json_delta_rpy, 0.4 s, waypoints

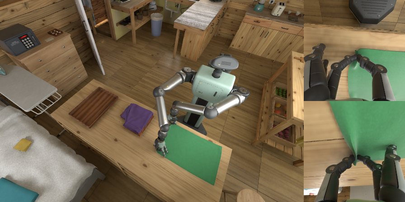R 679 -180 19, 24 1 -97, 1 100 1, 0, tips 0 -6 145, 23 86 142, 0 12 146, -23 82 144. L 374 -190 20, 0 0 -100, 2 100 0, 0, tips 0 12 143, 23 -78 145, 0 3 144, -23 -78 145. Base. Camera 1088 -38 1312, -53 -29 -80, -50 87 2

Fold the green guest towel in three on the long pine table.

{"right": {"position": {"x": -0.1, "y": -1.2, "z": 0.8}, "rotation": {"roll": -0.3, "pitch": 0.2, "yaw": 0.0}, "thumb": {"thumb_x": 0.0, "thumb_y": 21.6, "thumb_z": -12.5}, "index": {"index_x": 0.0, "index_y": 2.7, "index_z": -2.0}, "middle": {"middle_x": 0.0, "middle_y": -32.5, "middle_z": -18.2}, "ring": {"ring_x": 0.0, "ring_y": -4.1, "ring_z": 1.8}}, "left": {"position": {"x": 0.0, "y": 0.6, "z": 1.3}, "rotation": {"roll": -0.2, "pitch": 0.1, "yaw": 0.0}, "thumb": {"thumb_x": 0.0, "thumb_y": -18.1, "thumb_z": -9.2}, "index": {"index_x": 0.0, "index_y": 0.3, "index_z": 0.2}, "middle": {"middle_x": 0.0, "middle_y": 25.2, "middle_z": -17.4}, "ring": {"ring_x": 0.0, "ring_y": 0.0, "ring_z": 0.1}}, "base": {"forward": -0.1, "left": -0.2, "turn_left": 0.0}}
